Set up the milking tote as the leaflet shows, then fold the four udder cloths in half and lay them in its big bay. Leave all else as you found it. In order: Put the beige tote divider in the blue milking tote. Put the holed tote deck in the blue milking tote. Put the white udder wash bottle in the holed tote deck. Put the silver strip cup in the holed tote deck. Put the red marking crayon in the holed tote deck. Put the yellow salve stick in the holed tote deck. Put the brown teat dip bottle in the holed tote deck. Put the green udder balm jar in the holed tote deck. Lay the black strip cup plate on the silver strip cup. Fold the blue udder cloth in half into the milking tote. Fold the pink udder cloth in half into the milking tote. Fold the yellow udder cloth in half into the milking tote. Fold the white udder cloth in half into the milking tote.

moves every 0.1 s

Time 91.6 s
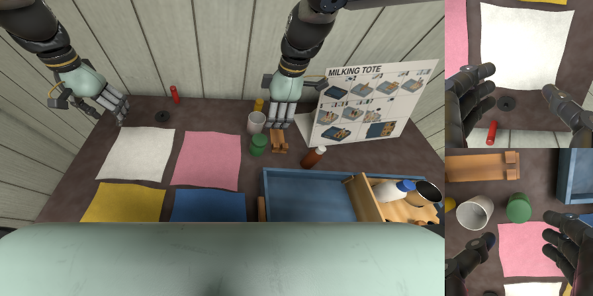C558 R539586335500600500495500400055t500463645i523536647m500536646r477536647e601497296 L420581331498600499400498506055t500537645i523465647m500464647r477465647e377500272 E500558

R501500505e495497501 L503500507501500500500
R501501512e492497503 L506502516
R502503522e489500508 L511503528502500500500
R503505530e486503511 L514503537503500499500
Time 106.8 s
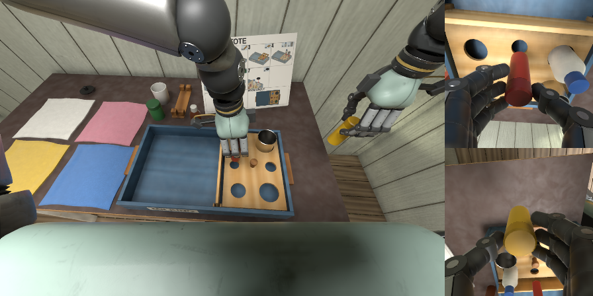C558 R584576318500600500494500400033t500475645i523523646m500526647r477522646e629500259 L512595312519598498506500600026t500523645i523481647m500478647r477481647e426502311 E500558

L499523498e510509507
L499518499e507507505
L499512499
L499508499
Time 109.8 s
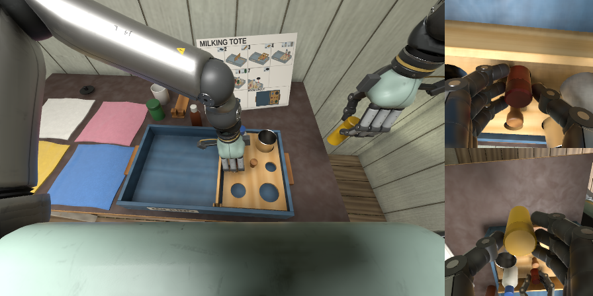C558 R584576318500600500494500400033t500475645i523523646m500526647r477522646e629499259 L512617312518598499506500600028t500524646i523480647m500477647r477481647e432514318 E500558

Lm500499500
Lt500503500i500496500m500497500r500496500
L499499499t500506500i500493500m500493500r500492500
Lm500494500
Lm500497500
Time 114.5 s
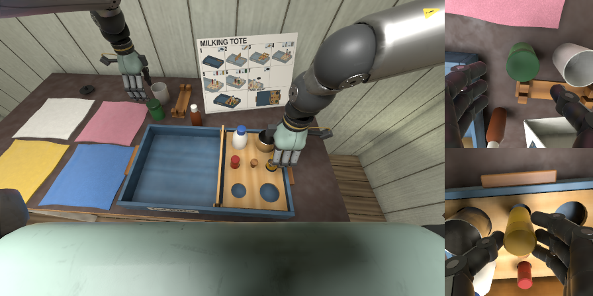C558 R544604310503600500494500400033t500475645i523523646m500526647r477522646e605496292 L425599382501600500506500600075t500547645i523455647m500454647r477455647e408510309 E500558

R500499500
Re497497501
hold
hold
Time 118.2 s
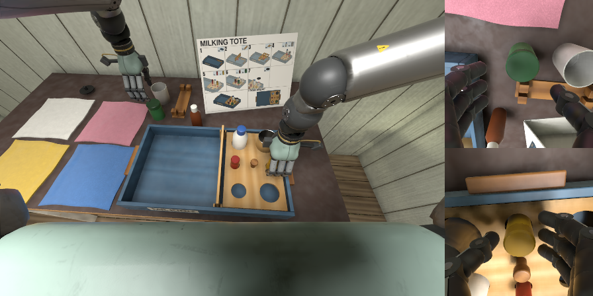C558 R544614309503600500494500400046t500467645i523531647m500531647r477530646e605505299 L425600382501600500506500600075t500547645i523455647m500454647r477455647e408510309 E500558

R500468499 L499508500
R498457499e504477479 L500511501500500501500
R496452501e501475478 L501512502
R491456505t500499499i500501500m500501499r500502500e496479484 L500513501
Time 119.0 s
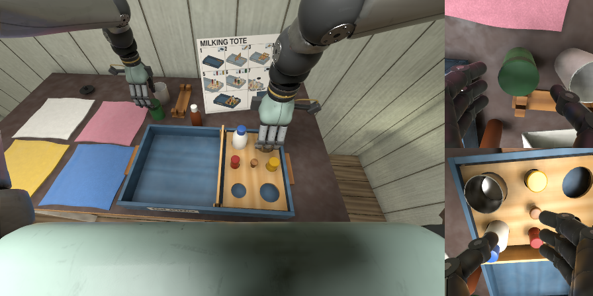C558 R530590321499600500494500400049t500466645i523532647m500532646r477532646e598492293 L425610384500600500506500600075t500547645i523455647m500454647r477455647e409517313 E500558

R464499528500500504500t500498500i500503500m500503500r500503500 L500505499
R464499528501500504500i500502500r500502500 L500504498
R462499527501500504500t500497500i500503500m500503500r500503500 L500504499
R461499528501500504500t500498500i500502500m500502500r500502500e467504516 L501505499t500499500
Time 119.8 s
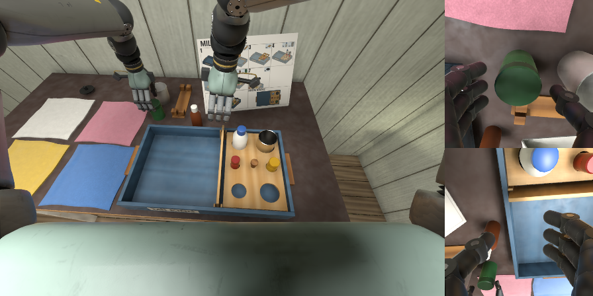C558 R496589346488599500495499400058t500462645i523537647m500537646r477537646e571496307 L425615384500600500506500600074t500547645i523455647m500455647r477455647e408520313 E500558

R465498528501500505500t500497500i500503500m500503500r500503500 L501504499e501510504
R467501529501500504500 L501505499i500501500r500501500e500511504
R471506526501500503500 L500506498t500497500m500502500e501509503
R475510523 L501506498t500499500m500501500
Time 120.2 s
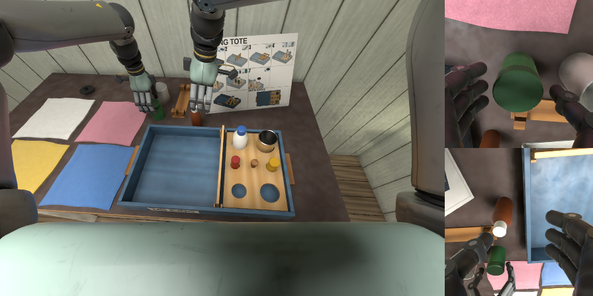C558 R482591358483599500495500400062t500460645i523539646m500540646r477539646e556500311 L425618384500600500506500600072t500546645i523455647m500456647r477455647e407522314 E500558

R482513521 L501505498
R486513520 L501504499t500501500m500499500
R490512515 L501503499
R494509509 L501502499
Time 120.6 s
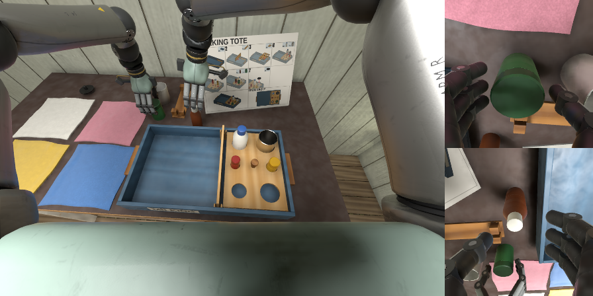C558 R476596366483599501495500400063t500459645i523540646m500540646r477540646e545507313 L425620384500600500506500600073t500546645i523455647m500455647r477455647e407524314 E500558

R498504503
L501499498
R502499499
hold
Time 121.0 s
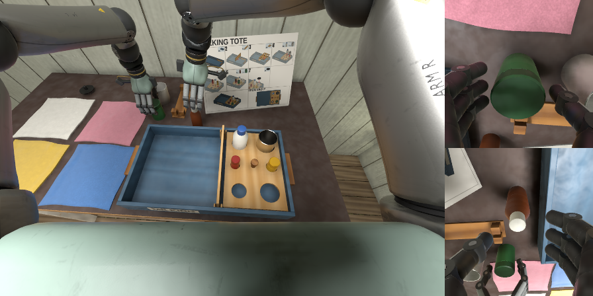C558 R476597367483599501495500400063t500459645i523540646m500540646r477540646e544508314 L425620384500600500506500600073t500546645i523455647m500455647r477455647e407524314 E500558

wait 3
R502499498
hold
R502499499
hold
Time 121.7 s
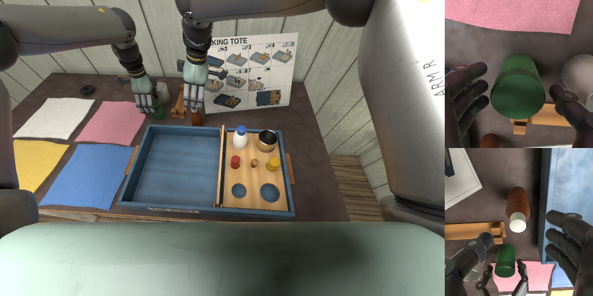C558 R476597367483599501495500400063t500459645i523540646m500540646r477540646e544508314 L425620384500600500506500600073t500546645i523455647m500455647r477455647e407524314 E500558

hold
R501504499
R500510499 L502499498
R500518499
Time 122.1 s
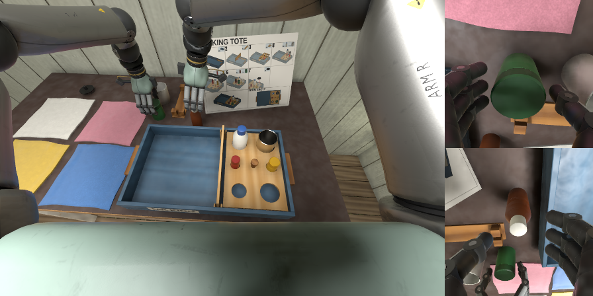C558 R476601367483599501495500400063t500459645i523540646m500540646r477540646e544510314 L425620384500600500506500600073t500546645i523455647m500455647r477455647e407524314 E500558

R499523500
R499523500 L502499498
R499521499i500499500m500499500r500499500
R499520499 L502499498
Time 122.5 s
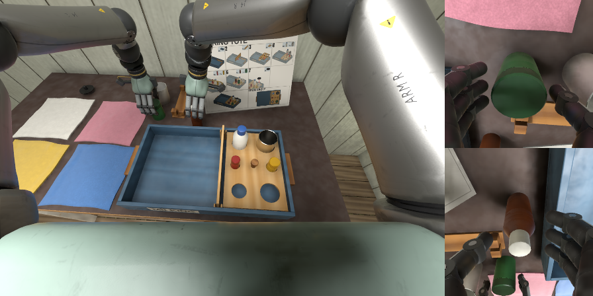C558 R475611367483599501495500400063t500459645i523539646m500540646r477540646e543515317 L426620383500600500506500600073t500546645i523455647m500455647r477455647e407524314 E500558

R499519499t500501500 L503499498
R498519498i500499500
R498518498
R500515498 L502500499
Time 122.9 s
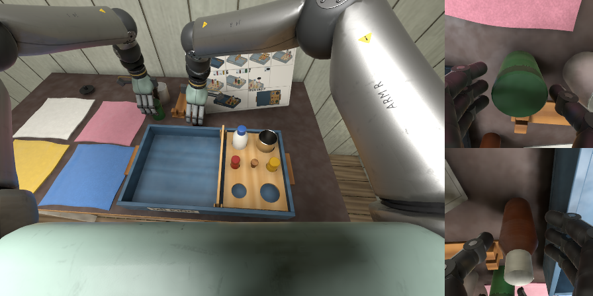C558 R474619367483599501495500400062t500460645i523539647m500539646r477539646e542521318 L426621383500600500506500600073t500546645i523455647m500455647r477455647e407524314 E500558

R501508499 L502500498
R501504499
hold
hold
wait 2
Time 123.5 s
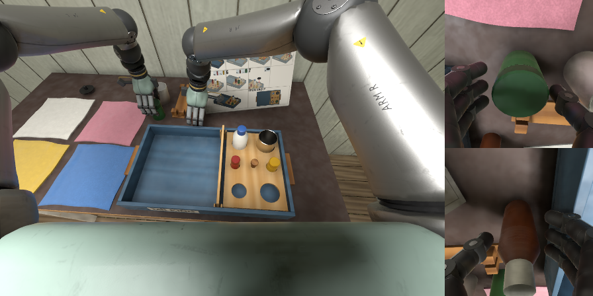C558 R474621367483599501495500400062t500460645i523538647m500539646r477539646e542523319 L426621383500600500506500600073t500546645i523455647m500455647r477455647e407524314 E500558

hold
hold
L501498499
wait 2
L501499498
Rt500502500i500498500m500498500r500498500 Lt500499500i500501500m500501500r500501500
Rt500505500i500495500m500495500r500495500 Lt500495500i500505500m500505500r500505500
hold
Rt500505500i500495500m500495500r500495500 Li500505500m500505500r500505500
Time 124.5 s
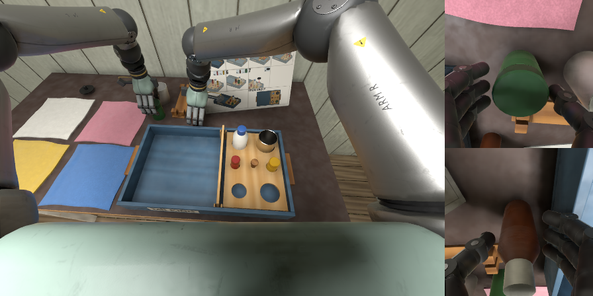C558 R474621367483599501495500400055t500463645i523535647m500536646r477536646e542523319 L426621383500600500506500600067t500544645i523458647m500458647r477459647e407524314 E500558

Rt500505500i500495500m500495500r500495500 Lt500496500i500505500m500505500r500505500
Rt500505500i500495500m500495500r500495500 Lt500495500i500505500m500505500r500505500
Rt500505500i500495500m500495500r500495500 Li500505500m500505500r500505500
Rt500505500i500495500m500495500r500495500 Lt500495500i500505500m500505500r500505500
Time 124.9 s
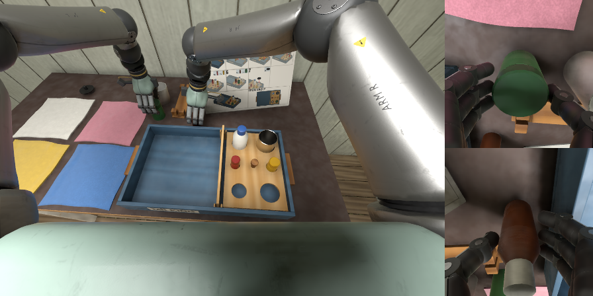C558 R474621367483599501495500400045t500468645i523530647m500530646r477530646e542523319 L426621383500600500506500600058t500540645i523464647m500464647r477464647e407524314 E500558

Rt500505500i500495500m500495500r500496500 Lt500501500i500505500m500505500r500505500
Rt500499500i500495500m500501500r500496500 Lt500501500i500505500m500501500r500505500
Rt500499500i500495500m500501500r500496500 Li500506500r500506500
Ri500495500r500496500 Li500506500r500506500
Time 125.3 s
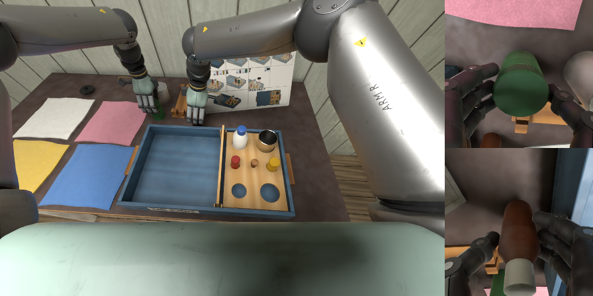C558 R474621367483599501495500400045t500468645i523524647m500530647r477526646e542523319 L426621383500600500506500600057t500540645i523469647m500465647r477470647e407524314 E500558

Ri500495500r500496500 Li500506500r500506500
Ri500495500r500496500 Li500501500r500506500
Ri500495500r500496500 Lr500506500
Ri500495500r500496500 Lr500506500
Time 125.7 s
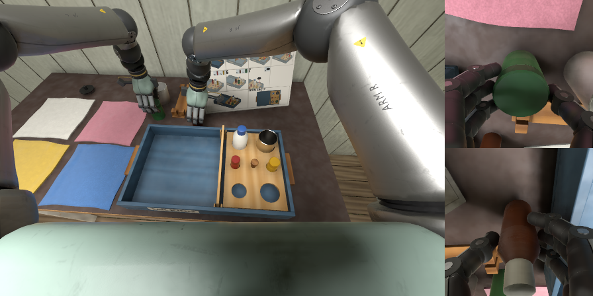C558 R474621367483599501495500400045t500468645i523518647m500530647r477522646e542523319 L426621383500600500506500600058t500541645i523471647m500465647r477476647e407524314 E500558

Ri500495500r500501500 Lt500494499i500505499m500504499r500503499
Ri500495500r500501500 Lt500480496i500512497m500510498r500509497
Rt500501500i500499500m500499500r500499500 Lt500468491i500518495m500516496r500515494
Rt500513497i500495498m500494499r500493499 Lt500466489i500519494m500517496r500517494
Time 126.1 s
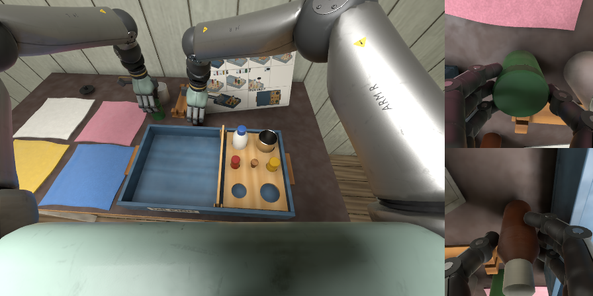C558 R474621367483599501495500400045t500468645i523515647m500530647r477521647e542523319 L426621383500600500506500600053t500538645i523473647m500467646r477478646e407524314 E500558

Rt500522494i500491496m500489498r500488497 Lt500466489i500520494m500519496r500518494
Rt500524492i500488495m500488497r500488496
Rt500524492i500487495m500487497r500487496
Rr500486496
hold
Rm500487497
hold
R501498499 L501498499
R501496499 L501496499
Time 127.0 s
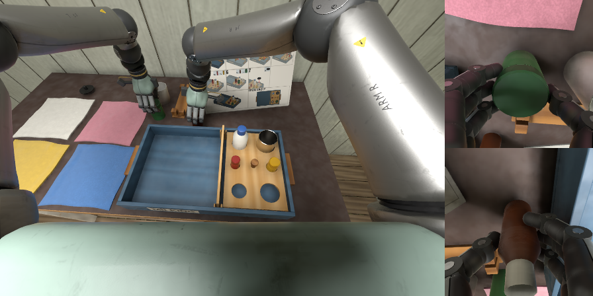C558 R474621367483599501495500400040t500471645i523514646m500528646r477520647e542523319 L426621383500600500506500600053t500537644i523473647m500467646r477478646e407524314 E500558

R501493499 L501493499
R502489499 L501489498
R502485498 L501485498
R501477498t500524492i500487495m500486497r500486495 L501476498
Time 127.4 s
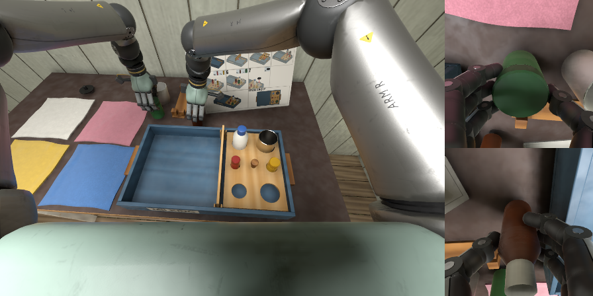C558 R474617367483599501495500400040t500471645i523514646m500528646r477520647e542520318 L426617383500600500506500600053t500537644i523473647m500467646r477478646e407522313 E500558

R501467498t500528490i500485494m500484496r500484494 L501467496
R501459497t500530487i500484493m500483495r500482493 L501458493
R502455494t500532487i500483493m500482495 L500454490
R505455487r500482493e506472489 L499454483
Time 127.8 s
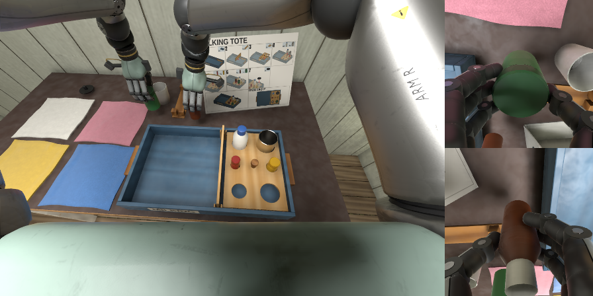C558 R474601366483599501495500400039t500471644i523514646m500528647r477520647e543511315 L426601381500600500506500600053t500537644i523473647m500467646r477478646e406513309 E500558

R509461479 L498460475
R512473468 L496471466e483476476
R516486458 L495483458e476481472
R519495455 L494491453e470490471
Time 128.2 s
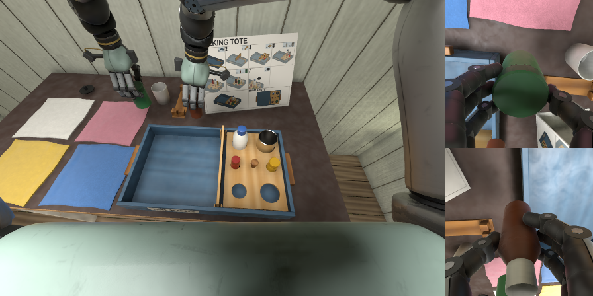C558 R479590354483599501494501400039t500471644i523514646m500528647r477520647e554501311 L424589367500600500506500600053t500537644i523473647m500467646r477478646e397504298 E500558

R518497456 L494494453e470497472
R518498456 L494496452
R519498456 L495496451e474498469
R519498456 L496495452e479495469
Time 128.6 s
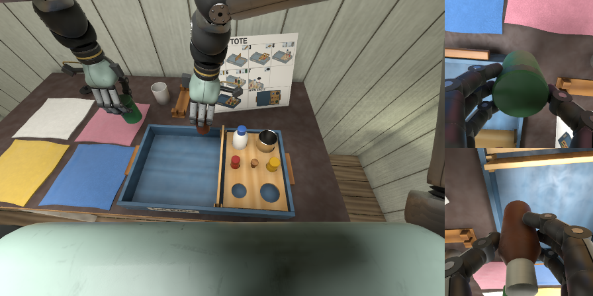C558 R486589335483599502494501400039t500471644i523514646m500528647r477519647e569498309 L421587347500600501506499600053t500537644i523473647m500467646r477478646e383503284 E500558

R519498457 L496495454e481499471
R514499465 L497496463
R508499477 L499497475
R504500489 L500498488
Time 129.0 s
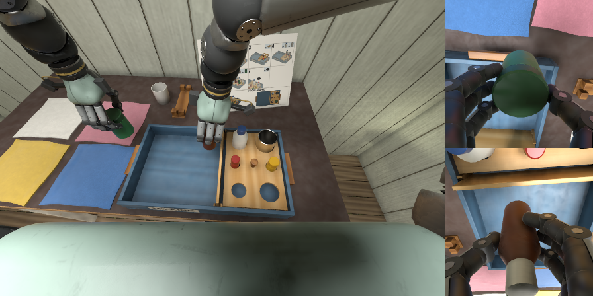C558 R492589321483599502494501400039t500471644i523514646m500528647r477519647e576497307 L419586332500600501506499600053t500537644i523473647m500467646r477478646e375504274 E500558

L500499496
R501499499 L501499499
hold
hold
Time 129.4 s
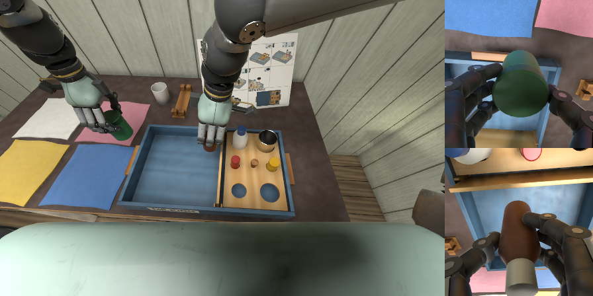C558 R492589320483599501494500400039t500471644i523514646m500528647r477519647e576497307 L419586330500600500506500600053t500537644i523473647m500467646r477478646e375504273 E500558

hold
hold
R501499498
hold
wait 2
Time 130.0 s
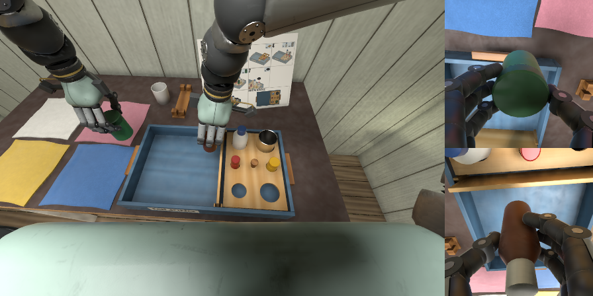C558 R492589319483599501494500400039t500471644i523514646m500528647r477519647e576497307 L419586331500600500506500600053t500537644i523473647m500467646r477478646e375504273 E500558

B497498500
B488491500
R501498498 B476482500
B465474500
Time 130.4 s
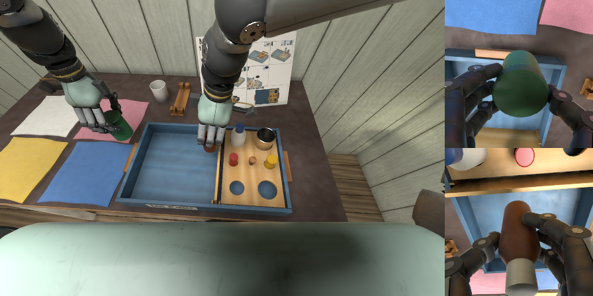C558 R493589319483599501494500400039t500471644i523514646m500528647r477519647e578496305 L420587330500600499506501600053t500537644i523473647m500467646r477478646e376504271 E500558

B457469500
B454467500
B457469500
B464474500
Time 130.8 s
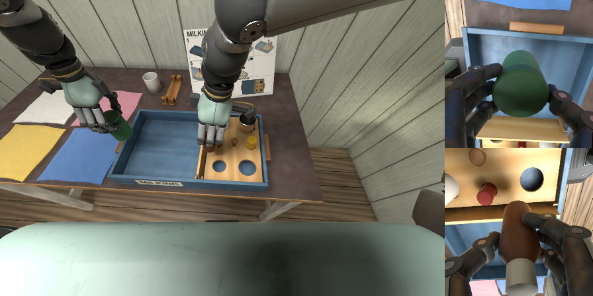C558 R492589320483598501495501400039t500471644i523514646m500528647r477519647e576497308 L419586331500600500506500600053t500537644i523473647m500467646r477478646e374504274 E500558

B475481500
B487490500
hold
hold
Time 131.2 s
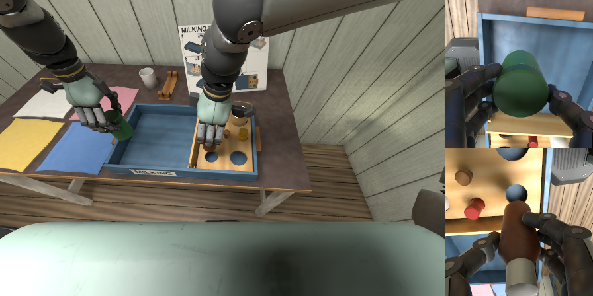C558 R491589320483598501495500400039t500471644i523514646m500528647r477519647e575497308 L419586331500600500506500600053t500537644i523473647m500467646r477478646e374504274 E500558

R499499499
hold
hold
hold
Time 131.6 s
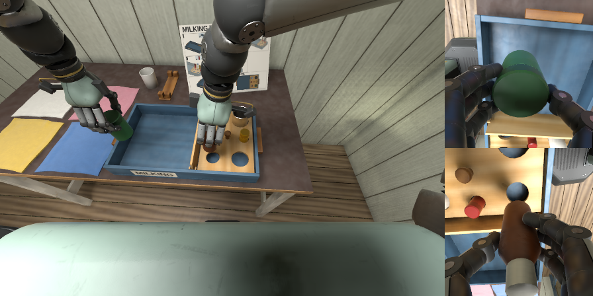C558 R492589319483599501494500400039t500471644i523514646m500528647r477519647e576497307 L419586330500600500506500600053t500537644i523473647m500467646r477478646e375504273 E500558

Rm500481494r500481492
hold
hold
hold
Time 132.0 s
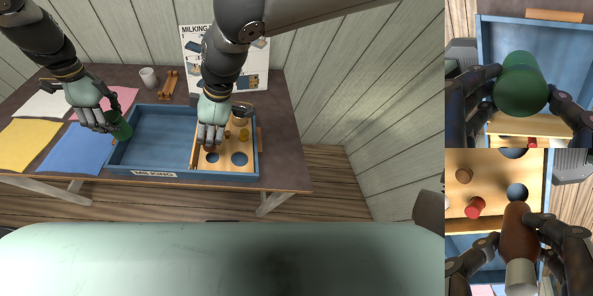C558 R492589319483599501495500400039t500471644i523514646m500528646r477519646e576497307 L419586331500600500506500600053t500537644i523473647m500467646r477478646e375504273 E500558

R502503498
R502508499
R502516500
R503521500
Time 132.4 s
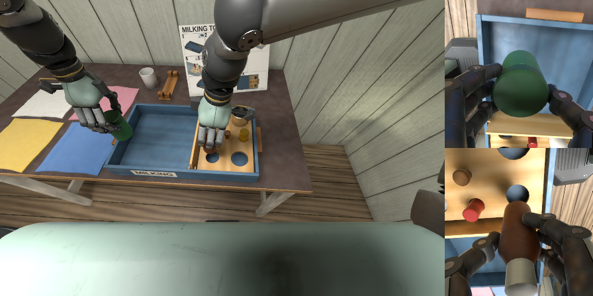C558 R492593320483599501495500400039t500471644i523513646m500528646r477519646e576499309 L419586331500600500506500600053t500537644i523473647m500467646r477478646e375504273 E500558

R503521500
R503519499
R502516499
R501514499
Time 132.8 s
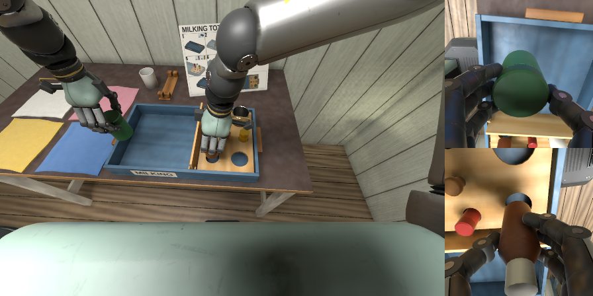C558 R493602320483599501495500400039t500471644i523513646m500528646r477519646e575504312 L419586330500600500506500600053t500537644i523473647m500467646r477478646e375504273 E500558

R500509499
R501506499
hold
hold
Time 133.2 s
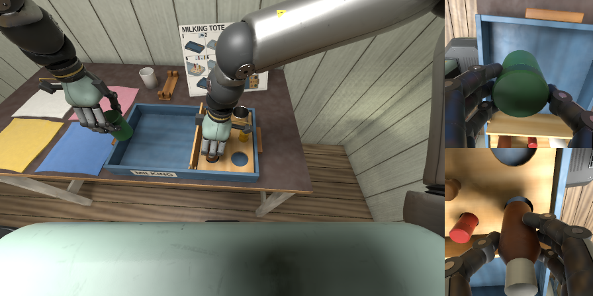C558 R493606320483599501495500400039t500471644i523513646m500528646r477519646e575506313 L419586330500600500506500600053t500537644i523473647m500467646r477478646e375504273 E500558

hold
hold
R501499498
R501500498
R502501498
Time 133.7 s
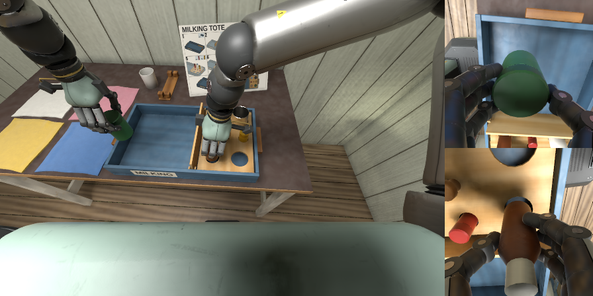C558 R493606320483599501495500400039t500471644i523513646m500528646r477519646e575506313 L419586331500600500506500600053t500537644i523473647m500467646r477478646e375504273 E500558

R502502497
R502504497
R502506498e498502501
R501507498e497502502
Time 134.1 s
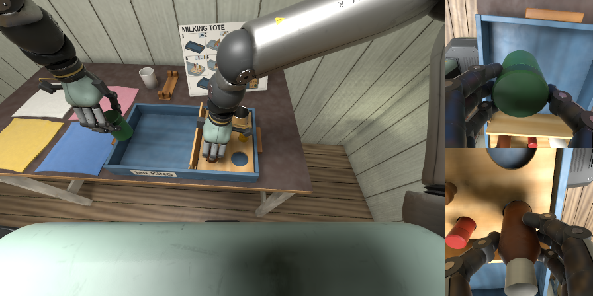C558 R493608319483599501494500400039t500471644i523513646m500528646r477519646e574507314 L419586330500600500506500600053t500537644i523473647m500467646r477478646e375504273 E500558

R501507498
R501508498
R501509498
R501510499
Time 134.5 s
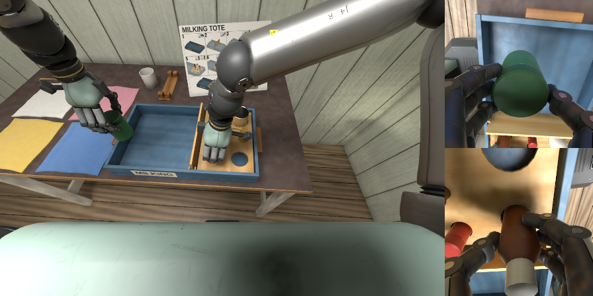C558 R493613319483599501495500400039t500471644i523513646m500528646r477519646e573509315 L419586330500600500506500600053t500537644i523473647m500467646r477478646e375504273 E500558

R501511499
R500511499
R500510499
R501508499
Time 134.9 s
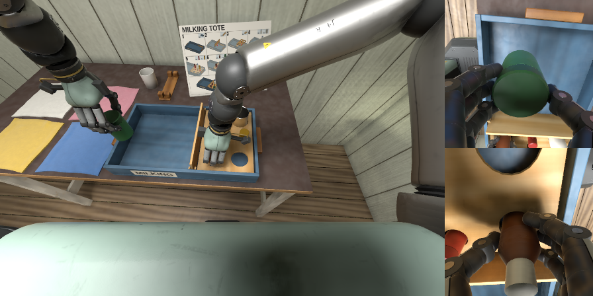C558 R493618319483599501495500400039t500471644i523513646m500528646r477519646e572513317 L419586330500600500506500600053t500537644i523473647m500467646r477478646e375504273 E500558

R502505499
R502502499
hold
hold
R501501499t500524492i500488495m500486496r500486495
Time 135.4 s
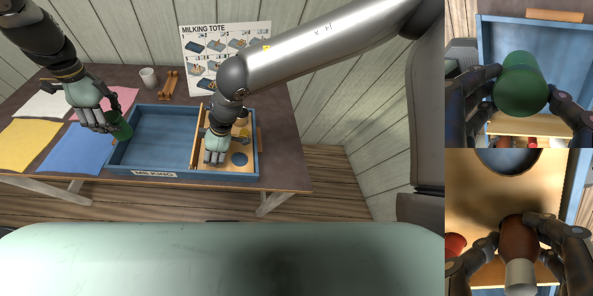C558 R493619319483599501494500400039t500471644i523513646m500528646r477519646e572513317 L419586331500600500506500600053t500537644i523473647m500467646r477478646e375504273 E500558

Rt500508498i500496499m500495499r500495499
Rt500499500i500501500m500501500r500501500
hold
R502501499i500501500m500501500r500501500
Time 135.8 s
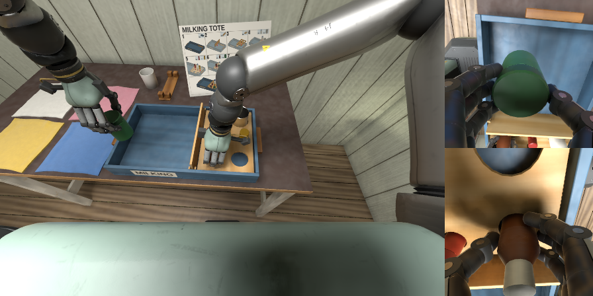C558 R493619319483599501494500400043t500469645i523514646m500529646r477521647e572513317 L419587331500600500506500600053t500537644i523473647m500467646r477478646e375504273 E500558

Rt500500499i500501500m500501500
Rt500498500i500504500m500503500r500502500
Rt500494500i500510500m500507500r500509500
Rt500489500i500518500m500509500r500517499
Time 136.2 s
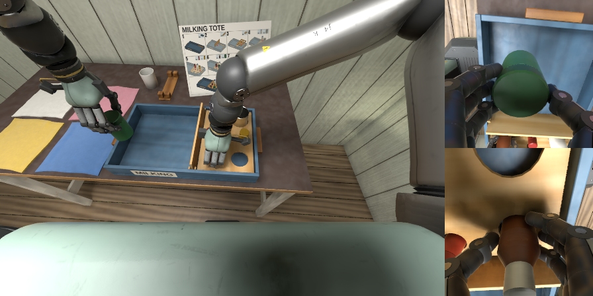C558 R493619319483599501494500400048t500467644i523518646m500532646r477524647e572514317 L419586331500600500506500600053t500537644i523473647m500467646r477478646e375504273 E500558

Ri500518500m500508500
Rt500495500i500514500m500504500r500509500
Rt500499500m500501500r500502500
Rt500502500i500503500m500499500
